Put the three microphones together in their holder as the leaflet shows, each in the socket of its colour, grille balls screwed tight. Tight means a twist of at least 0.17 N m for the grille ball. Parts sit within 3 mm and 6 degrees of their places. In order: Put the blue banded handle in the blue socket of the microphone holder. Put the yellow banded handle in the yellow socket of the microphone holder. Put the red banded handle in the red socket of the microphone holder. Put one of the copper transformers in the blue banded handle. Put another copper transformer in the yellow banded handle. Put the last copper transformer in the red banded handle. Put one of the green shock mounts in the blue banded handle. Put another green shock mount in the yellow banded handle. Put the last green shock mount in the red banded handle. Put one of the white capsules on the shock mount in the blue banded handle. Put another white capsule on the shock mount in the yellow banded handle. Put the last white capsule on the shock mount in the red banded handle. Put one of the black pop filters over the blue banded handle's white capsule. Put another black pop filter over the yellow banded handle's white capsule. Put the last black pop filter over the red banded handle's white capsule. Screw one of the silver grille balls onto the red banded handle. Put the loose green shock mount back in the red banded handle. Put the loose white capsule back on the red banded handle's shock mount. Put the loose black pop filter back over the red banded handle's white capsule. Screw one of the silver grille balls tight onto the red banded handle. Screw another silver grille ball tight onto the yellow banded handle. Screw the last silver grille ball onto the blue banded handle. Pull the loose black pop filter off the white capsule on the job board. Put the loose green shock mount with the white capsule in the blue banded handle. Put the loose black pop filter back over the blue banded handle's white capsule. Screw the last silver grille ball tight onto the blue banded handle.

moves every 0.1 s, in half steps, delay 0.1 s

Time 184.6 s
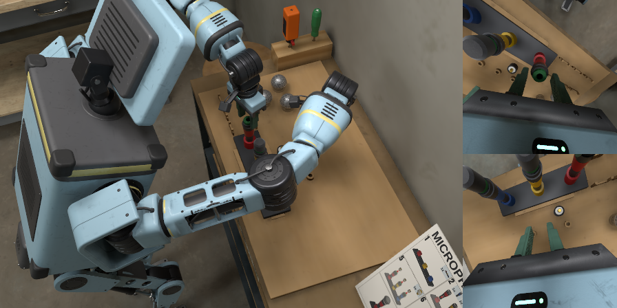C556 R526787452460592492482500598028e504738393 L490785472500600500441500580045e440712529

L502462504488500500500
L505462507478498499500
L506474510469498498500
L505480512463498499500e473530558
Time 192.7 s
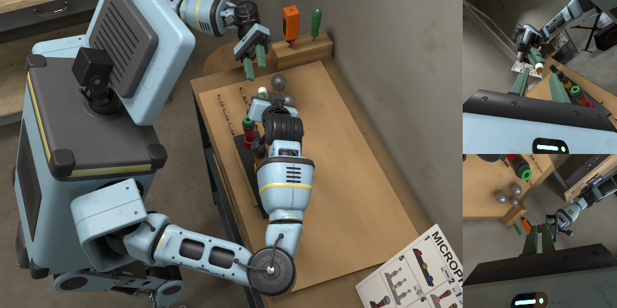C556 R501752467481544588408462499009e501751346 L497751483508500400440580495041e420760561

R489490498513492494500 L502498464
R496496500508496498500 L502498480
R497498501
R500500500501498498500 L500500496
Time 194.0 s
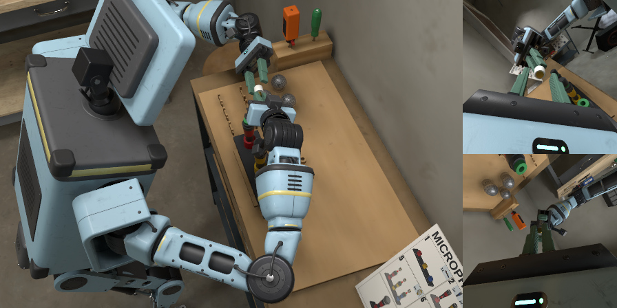C556 R499751466479538590406466492009e501753345 L498751471508500400440580495041e425760558

Le500496500
L500500500
L500500500500500500460
hold
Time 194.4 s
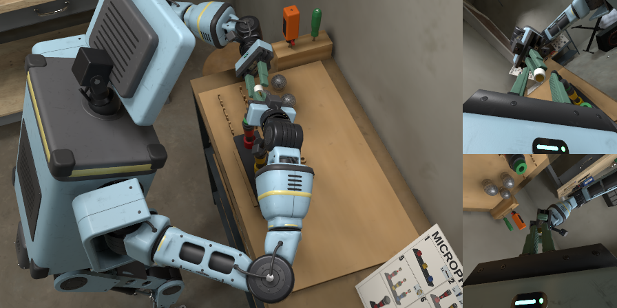C556 R499751466479538590406466492009e501753345 L498751470508500400440580495041e425760558

hold
hold
hold
hold
R500500500500500500515 L500500500
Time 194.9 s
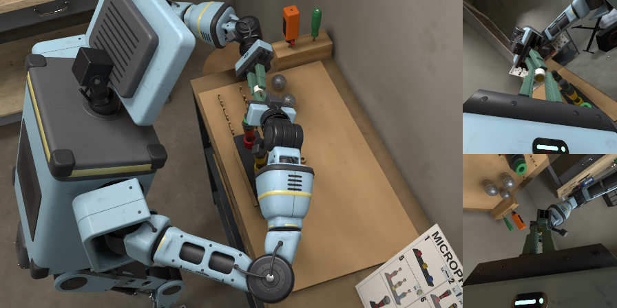C556 R499751466479538590406466492009e501753345 L498751470508500400440580495021e425760558

hold
hold
hold
R503500488 L499500506503500499500
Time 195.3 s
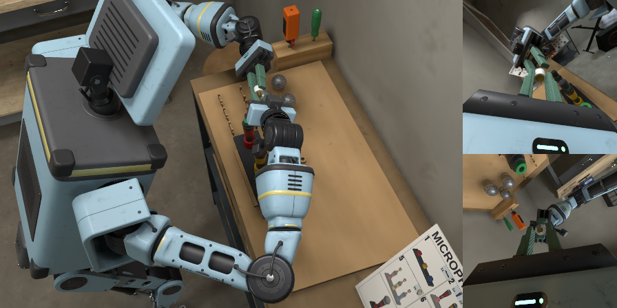C556 R499751466479538590406466492024e501753345 L498751470508500400440580495021e425760558

R506502466497502501500 L497504517509500501500
R509506457491506504500 L498508520515500502500
R515512462482510510500 L496510511522500501500
R521518473474514513500 L495514504530502501500
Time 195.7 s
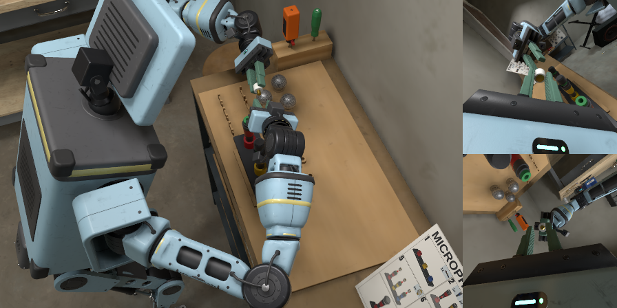C556 R501752459481544588408462499024e498752339 L497752473508511401439579504021e423755559

R524522479471518513500 L496518500534502501500
R523522484470518515500 L497518498537502501500
R523522484470518515500 L497518498537502501500
R521522484469518514522 L497518498537502501500e509440489
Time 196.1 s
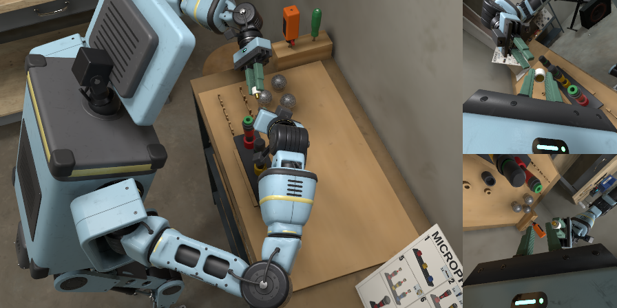C556 R506757455486560579414453520024e499747340 L497756473506537407439575526021e425745559

R521522484469518514500 L497518498538502502500
R521520487470518515500e507470520 L496516500538502502500
R520522489470518515500 L496516500536502502500
R519524491469516514500 L496516500536502502500
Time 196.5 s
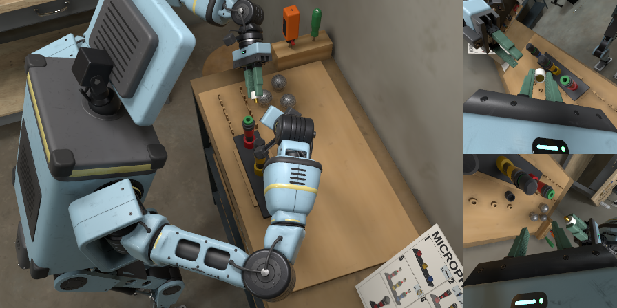C556 R511761452488575565424451542046e500741344 L496760472504561421439564546021e427732555

R519526491469516514500 L496516500537502501500
R518526492470518512500 L495516501537502501500
R517526494471518513500 L496514502536502502500
R518528497470518515500 L496514502536500502500
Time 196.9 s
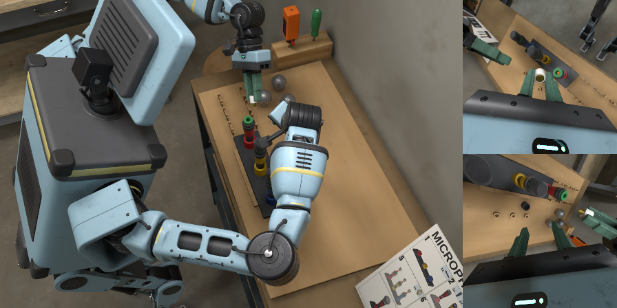C556 R515767450486586548436455562046e503738352 L495764472503580441439548563021e430723549

R517526498469518514500 L496514502534500501500e511454465
R517528498469518514500 L496514502532502500500e510456464
R516528500471518513500 L496514502532502500500
R516528500471518513500 L496514502531502502500
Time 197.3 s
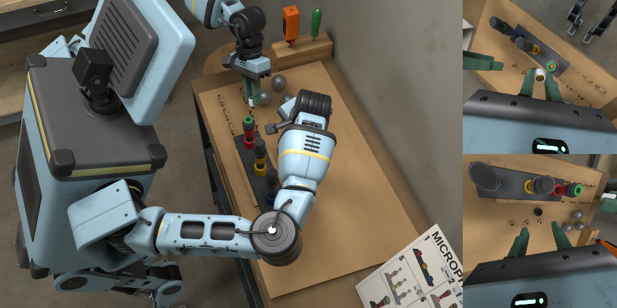C556 R519773450481593530451464579046e505736362 L494767473502593463439531573021e432714541

R517528503470518515500 L498514503531502502500
R516528505469518514500 L498516503530502501500
R516528505470518512500 L498518503530502501500
R514528504471518513500e500498563 L497518505528502500500
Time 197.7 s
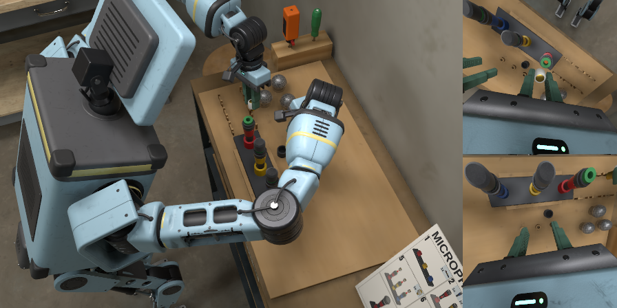C556 R522780451472595511466479592046e506736375 L493771474500599485440512579021e435708533

R513530505470518515500 L498520503525500501500
R515526506471516513500 L498520503518500501500
R512524507475514511500 L499514502511502502500
R509518505482510508500 L501508503
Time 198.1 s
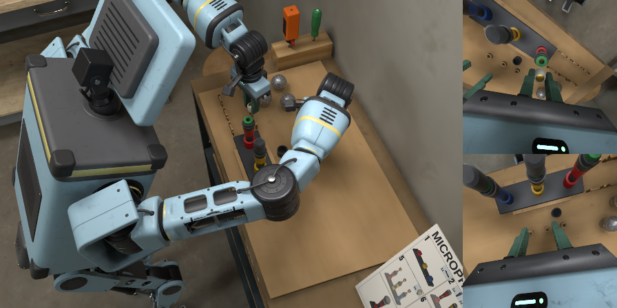C556 R525785452462593496479496598046e505738389 L493775475500600499441501581021e438707527

R503510502491506504500 L500504500503500499500
hold
R501502498498500499500
hold
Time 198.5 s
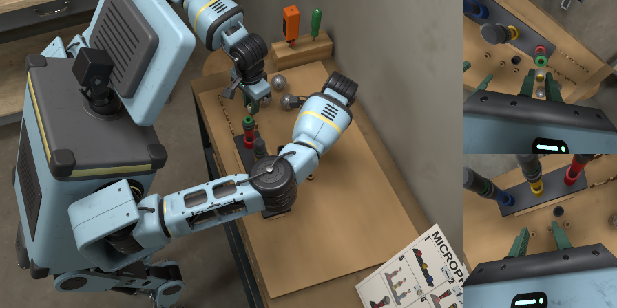C556 R526787452460592493482500598046e504739393 L493775475500600500441500581021e438706527

hold
hold
hold
L492504493e497494498
L485510489e497492498
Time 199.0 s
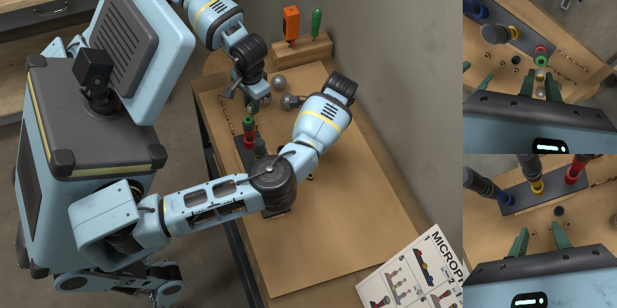C556 R526787452461592492481500598046e504739393 L493775474500600500441500581021e438706526

L484512491
L490514494
L495516497
L498512499
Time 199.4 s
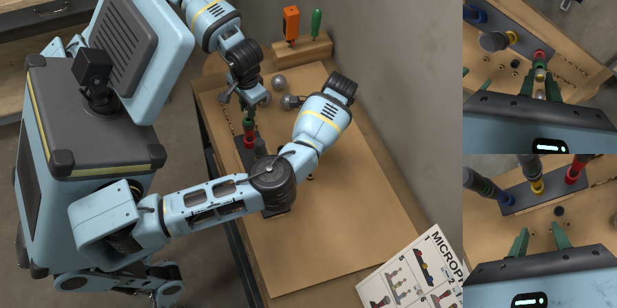C556 R526787452461592492481500598046e504738393 L490778473500600500441500581021e438706526

L500512500
L500514500
L500514500
L500514500
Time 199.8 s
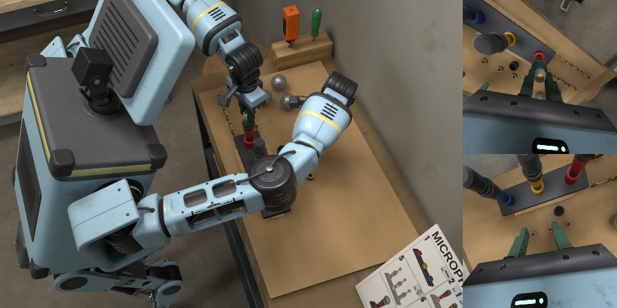C556 R526787452461592492481500598046e504738393 L490781473500600500441500581021e439707527

L500510500
hold
hold
L500502500500500500520
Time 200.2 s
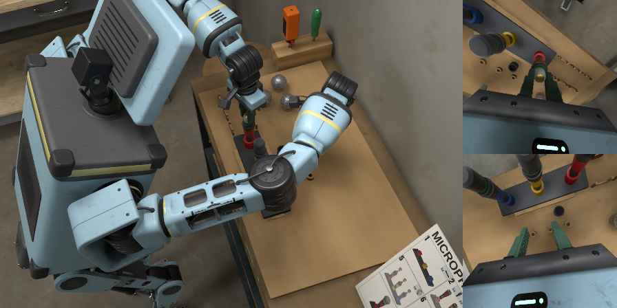C556 R526787452461592492481500598046e504738393 L490783473500600500441500581021e439708527

hold
hold
hold
hold
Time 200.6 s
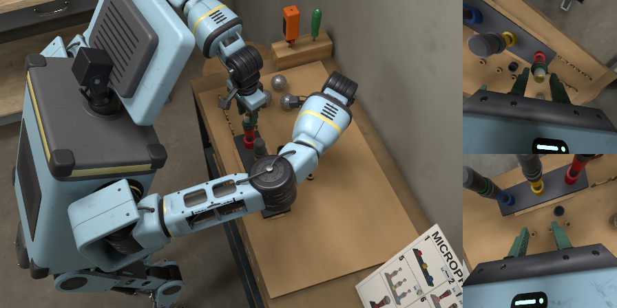C556 R526787452461592492481500598046e504738393 L490783473500600500441500581041e439708527

hold
L500478500
L500458500496500500500
L502456504484498500500
L504468509473498498500e477508542
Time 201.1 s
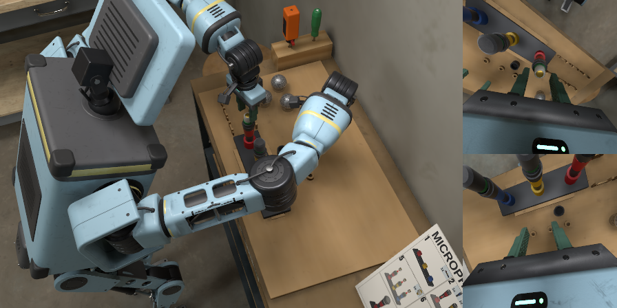C556 R526787452461592492481500598046e504738393 L490776473500600495441504580041e437707529

R501500503 L505478512468498500500
L506482510466498499508
L506484510464498498500
L506484510463500499500
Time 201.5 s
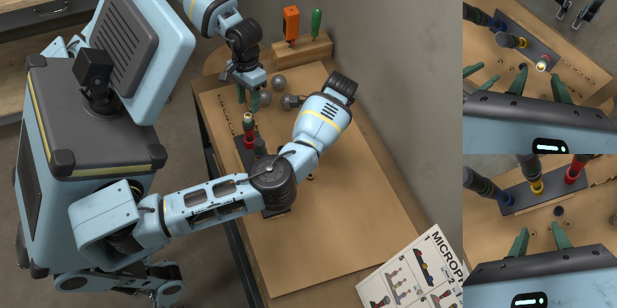C556 R526787452461592492481500598046e504739393 L491772475502595470440525576049e432713541

L506484510463498499500
L506484510464498498500
L505484512464498498500
L505482512463498499500e479540536
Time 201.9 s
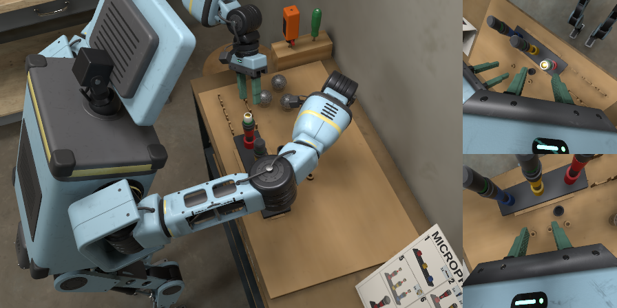C556 R526787452461592492481500598046e504739393 L492768478503584445439545565049e427723551

L505482512463498499500
L506482513464498498500
L506482513464498498500
R499502502 L506480513463498499500
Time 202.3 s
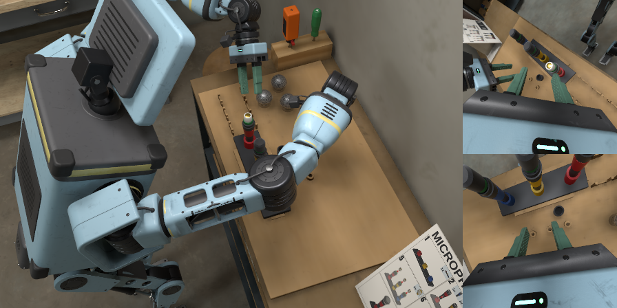C556 R526787452461592492481500598046e504738393 L494764480505566425439562550049e423732558

R492512514 L506480513463500499500
R482526531 L505480515464498498500
R473542547 L505478515464498498500
R466552554 L504478516463498499500e492538509
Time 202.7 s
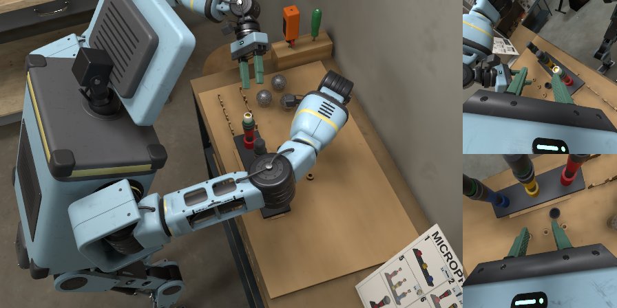C556 R522792458461592492482500598046e503742398 L495759484506543410439573530049e420743562

R466556543 L505480515463498499500
R472552523 L507478516464498498500
R483538509 L506478517464498498500
R492520502 L504478516466498499500
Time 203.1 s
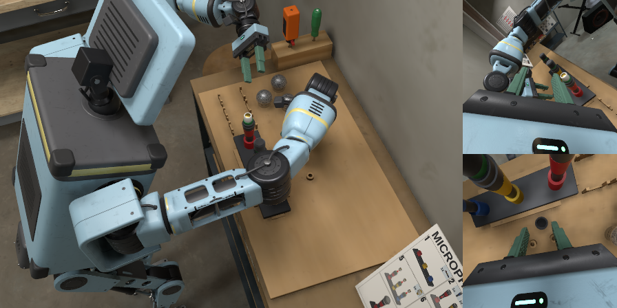C556 R517803465460592492482501598046e502747402 L496754487508516402440579508049e418752563

R497508498e502496497 L504482514472500500500
L503488511479500500500
L501494505488500500500
R500500500
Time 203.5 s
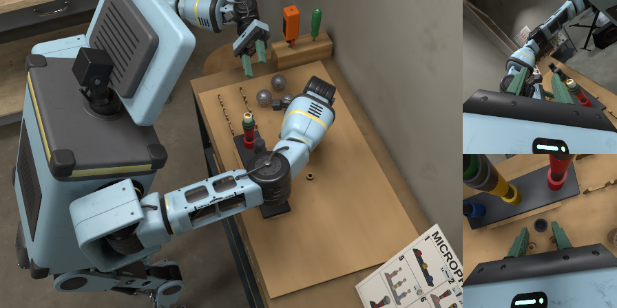C556 R516804464461592492482501598046e503747401 L497751490508501400440580496049e418757563

hold
L501500498
hold
hold
R494516499
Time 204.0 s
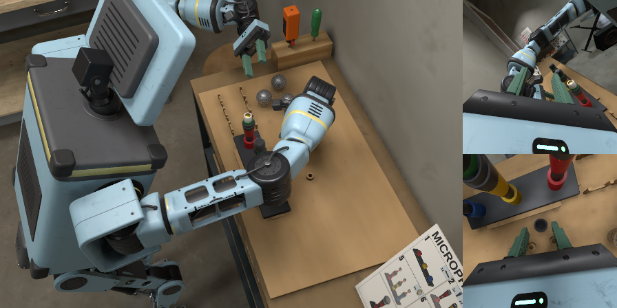C556 R516804464461592492482500598046e503747401 L497751490508500400439579495049e418757563

R488532497
R491536499
R497530501
R500518500
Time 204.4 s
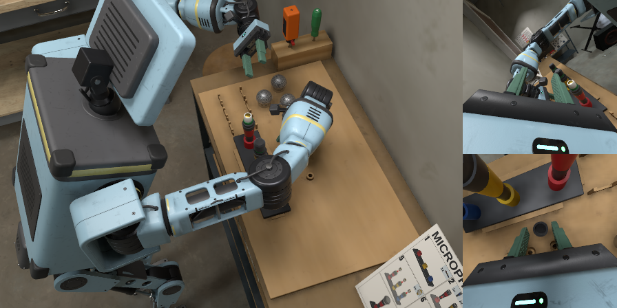C556 R515810464461592492482501598046e503751400 L497751490508500400439579496049e418757563

hold
hold
R500500500500500500460
R500500500500500500460
R500500500500500500460
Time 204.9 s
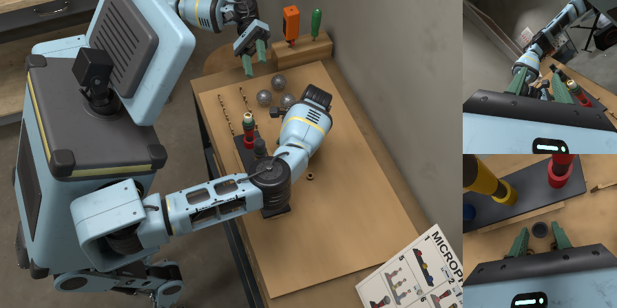C556 R515812464460592492482501598038e503751400 L497751490508500400440580496049e418757563

R500500500500500500469
R500498500
R500486500
R500470500
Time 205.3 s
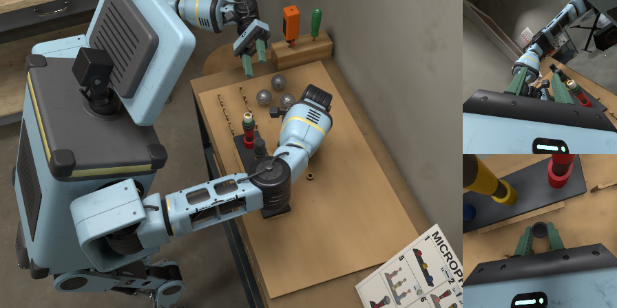C556 R515811464460591492482501598030e503751400 L497751490508500400439579496049e418757563

R500456500
R500448500
R500452500
R500464500e498476499
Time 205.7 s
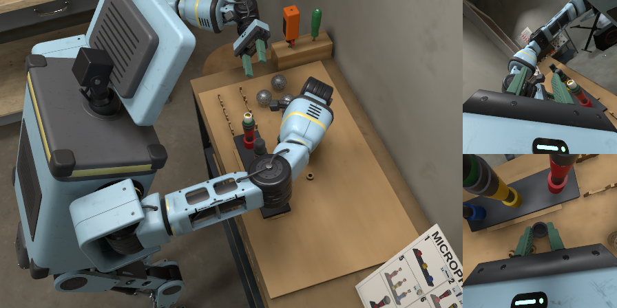C556 R515801464461592492482500598030e503746400 L497751490508500400440580496049e418757563

R500482500
hold
hold
R500500500
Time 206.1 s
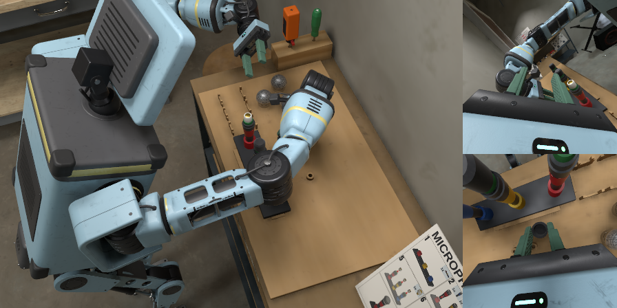C556 R514798464460591492482501598030e503744400 L497751490508500400439579496049e418757563

R500498500502500501500
R502488501506496497500
R505474503513492494500
R506458506522488490500
R508452507526484487500
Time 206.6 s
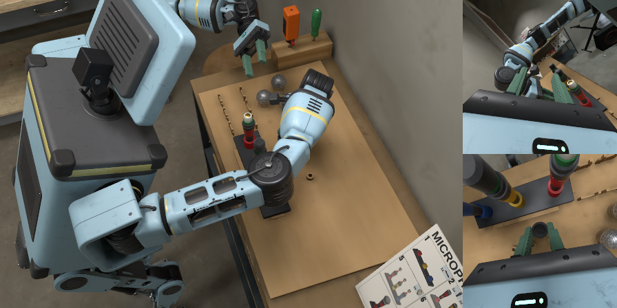C556 R515794465464593497477494597030e504741395 L497751490508500400439579496049e418757563

R506450506529484487500
R503452506529484487500
R500456507529482487500e503476455
R499460506529482487500e503484455
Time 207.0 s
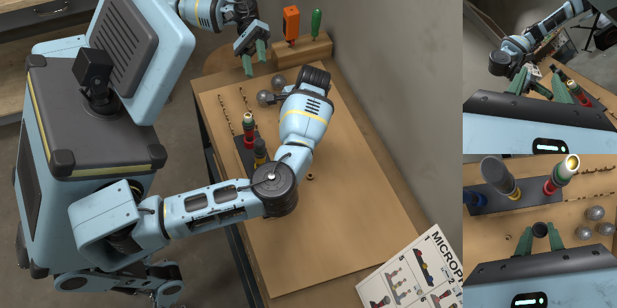C556 R516783466474595514464477590030e505736386 L497751490508500400439579496049e418757563

R497464505529484487500e503490455
R494468503529484487500e503496455
R493466505530482485500e502504453
R491470504529482487500e502508457
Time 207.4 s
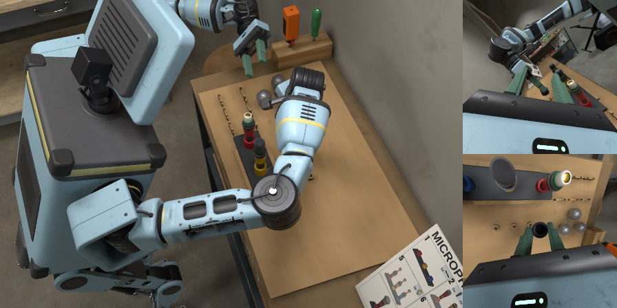C556 R515775467482593531449464578030e506735376 L497751490508500400440580495049e418757563

R488470505529482487500
R488468505529484487500
R487474502529484487500
R487472502529482487500
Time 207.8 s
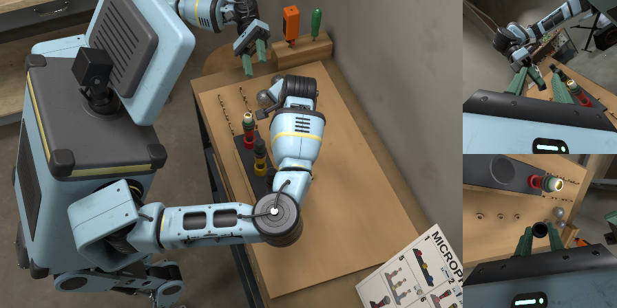C556 R513769468486586549436455562030e505737366 L497751490508500400440580496049e418757563

R485474503529482487500
R483476502529482487500
R483476502529484487500
R483474502529484487500
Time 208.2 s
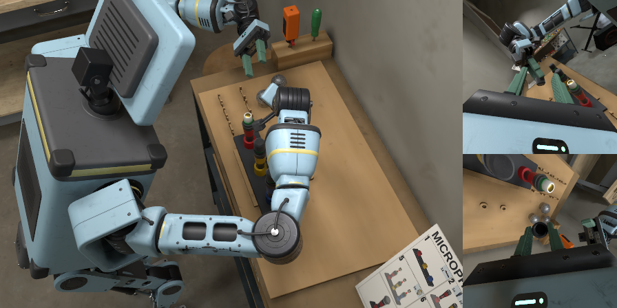C556 R509763468488575565423452542030e505741358 L497751490508500400439579496049e418757563

R483474502529482487500
R481478501529482487500
R481478501530482488500e493524468
R479476500531482486500 L499500497
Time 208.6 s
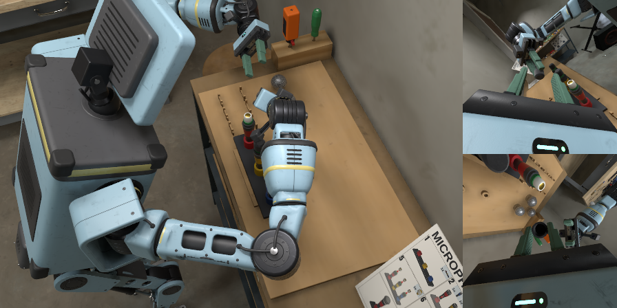C556 R505758468486561578414454521030e503747352 L497751490508500400439579496049e418757563

R479476500529484487500 L501498482
R479476500529484487500 L502496464e510494494
R482480499526484487500 L503498451e514494492
R487484499519488491500 L503498451e515498490
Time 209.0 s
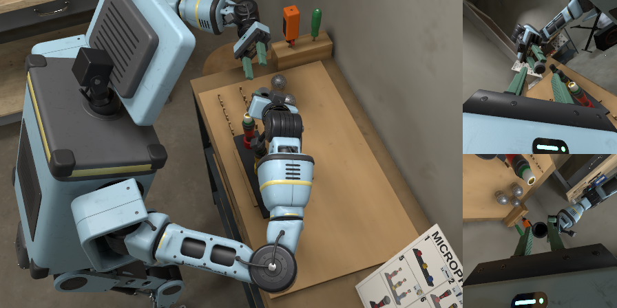C556 R501753468482545587408461500030e502753348 L497751484508500400440580496049e420757562

R491490499512492495500 L502498464e511500493
R495494501506496497500 L502498480
R497498501 L500500493
L499498497
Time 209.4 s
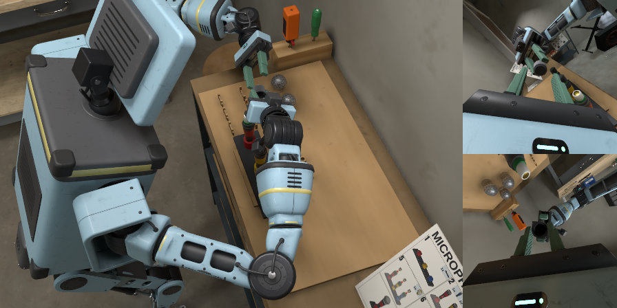C556 R499750468479538590406466493030e502755347 L498750478508500400439579496049e422757561

hold
hold
L501500494500500493500
L502502485499498486500
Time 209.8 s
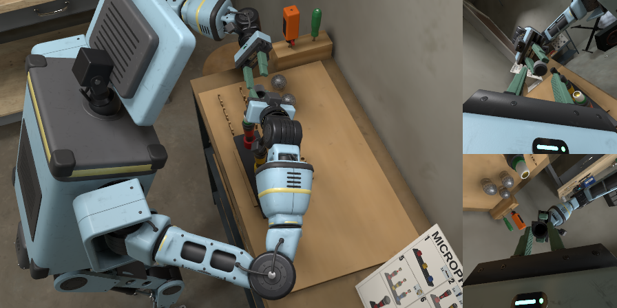C556 R499750468479538590406466493030e502755347 L498750477508500400441581495049e422757560

L501502478498498483500
L502502476498500483500
L502500473500500488500
L502500473
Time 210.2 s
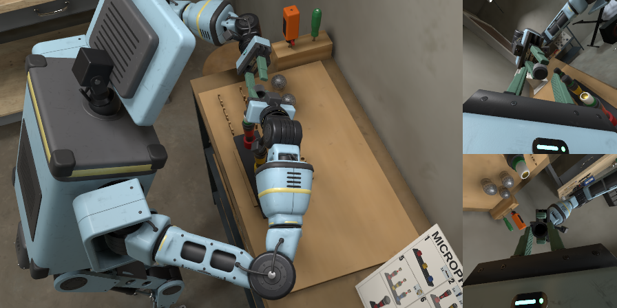C556 R499750468479538590406466493030e502755347 L498750472509498400451587494049e424760559

L501500482
L501502494498500499500
hold
L500500500500500500460
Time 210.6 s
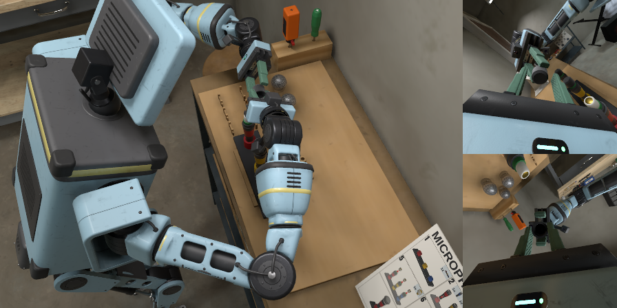C556 R499750468479538590406466493030e502755347 L498751469509498400452587494049e425760558

L500498500500500500460
L500500500500500500460
hold
hold
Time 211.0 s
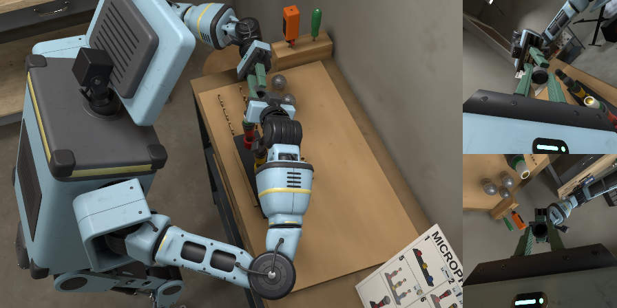C556 R499750468479538590406466493030e502755347 L498751469509498400452587494030e425760558

hold
R500500500500500500515
R500500500500500500514
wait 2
R501500487 L499502506504500500500
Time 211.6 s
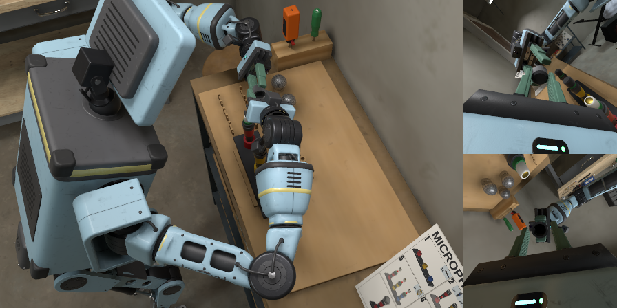C556 R499750468479539590406466493044e502755347 L498751469509498400452587494030e425760558

R504500465 L497504517509500501500
R507500448491504499500 L496506519515500502500
R511504442479510500500 L497510510524500502500e496456507
R513504445471516497500 L498512503529500503500e497446505
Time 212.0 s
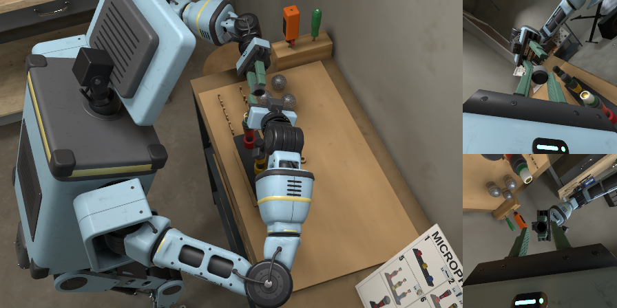C556 R500750460481543588406466497044e498752339 L498752472509507401451587501030e423755560

R514506453467518497500 L497514501532500505500
R514508457466518499500 L497516501535500504500
R514508460466518499500 L497514501537498503500
R512510463466518499506 L496514500536498505500
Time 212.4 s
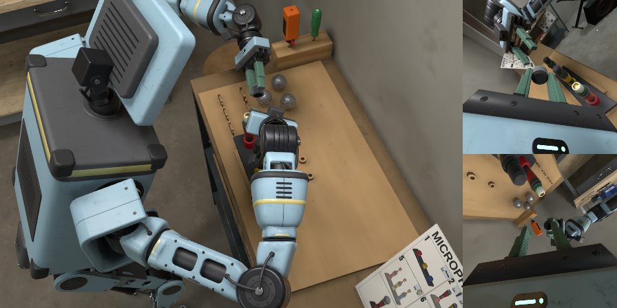C556 R503752449493563577407468517044e497744336 L497755472509531405449583522030e424743559

R510514467466518499500e501462510 L496514500536500505500
R512516472466518499500e504462516 L497516501539500504500
R510518476464518498500 L497514501539500504500
R508518479464518498500 L497514501537500503500e512436472
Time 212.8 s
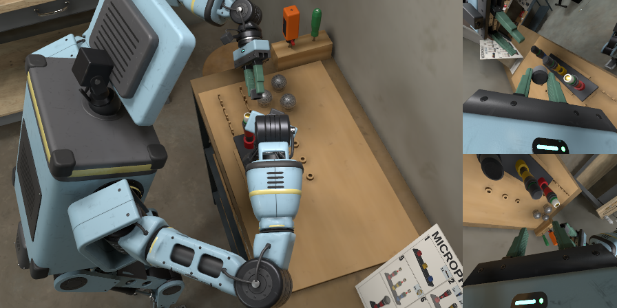C556 R505755443503581559411476537050e498737339 L496758473508557418446571544030e426731556

R508520482466518499500 L497512501537500503500e510440471
R509522484466518499500 L497512501537498503500e511448469
R508526486466516499500 L496516502536498505500e513452466
R506520490469516498500 L496512502535500504500e512452463
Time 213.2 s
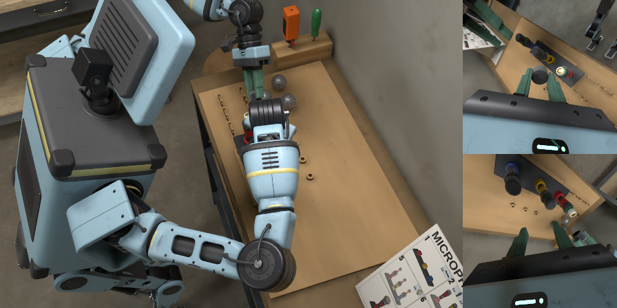C556 R507760439510593536417488554050e500731347 L496761473506578437444555562030e428719549

R505518491473514498500 L496512502535500504500e513456461
R503514495479510500500 L495512504535500504500e511460462
R502510497488506500500 L498512503533500503500e513462459
R501504498494504499500 L498514503533500503500
